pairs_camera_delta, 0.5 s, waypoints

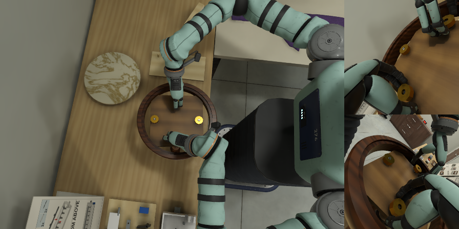R 19 -60 896, -2 25 97, 2 97 -24, 36, tips 13 16 104, 20 64 105, 5 64 106. L 19 92 857, 0 25 97, 95 31 -7, 36, tips 13 -15 104, 20 -64 106, 5 -64 105. Base. Camera 1841, 2 -25 -97

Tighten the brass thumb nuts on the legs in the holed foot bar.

R: position x=+0 y=+1 z=-1 rotation rx=-0.2 ry=-8.2 rz=-31.7 grip=+1 thumb thumb_x=+0 thumb_y=-1 thumb_z=+0 index index_x=+0 index_y=+0 index_z=+0 middle middle_x=+0 middle_y=+0 middle_z=+0 | L: position x=-1 y=+0 z=-2 rotation rx=-0.1 ry=-9.0 rz=-31.3 grip=-1 thumb thumb_x=+0 thumb_y=+1 thumb_z=+0 index index_x=+1 index_y=+0 index_z=+0 middle middle_x=+0 middle_y=+0 middle_z=+0 | base forward=+0 left=+0 turn_left=+0.0
